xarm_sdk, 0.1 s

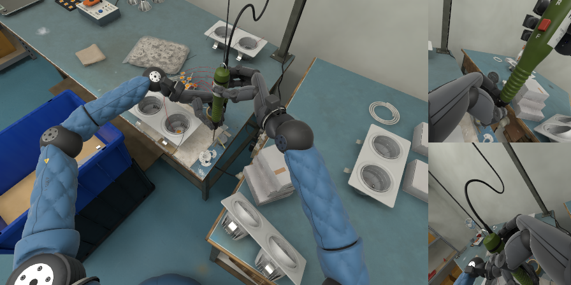R 670 258 298, -24 94 -25, 97 26 3, 30, tips 17 22 124, 25 68 125, 6 68 124, -14 65 121. L 663 268 122, -29 -82 -50, -95 32 4, 11, tips 16 -32 123, 25 -58 125, 6 -60 124, -13 -53 121. Camera 332 32 709, 41 29 -87, 62 -78 3
right.set_servo_cartesian([669.9, 258.4, 298.1, 172.4, -75.2, 112.3])
right.set_gripper_position(265)
right.move_thumb(17.2, 21.6, 123.5)
right.move_index(25.4, 67.8, 124.9)
right.move_middle(5.6, 68.2, 124.4)
right.move_ring(-14.2, 65.3, 121.2)
left.set_servo_cartesian([663.0, 267.7, 122.5, 175.5, -60.0, -104.5])
left.set_gripper_position(97)
left.move_thumb(15.9, -31.9, 122.7)
left.move_index(24.5, -58.2, 124.6)
left.move_middle(5.6, -60.5, 124.0)
left.move_ring(-13.1, -53.1, 121.2)

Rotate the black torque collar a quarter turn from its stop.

right.set_servo_cartesian([669.8, 258.4, 298.0, 172.5, -75.2, 112.3])
right.set_gripper_position(136)
right.move_thumb(20.3, 56.1, 111.6)
right.move_index(24.0, 48.9, 118.7)
right.move_middle(5.6, 59.3, 121.4)
right.move_ring(-14.2, 58.5, 118.5)
left.set_servo_cartesian([663.6, 266.3, 122.8, 175.3, -60.1, -113.2])
left.set_gripper_position(0)
left.move_thumb(21.0, -63.0, 109.6)
left.move_index(22.6, -38.9, 116.0)
left.move_middle(5.6, -49.3, 119.2)
left.move_ring(-13.2, -53.1, 121.2)
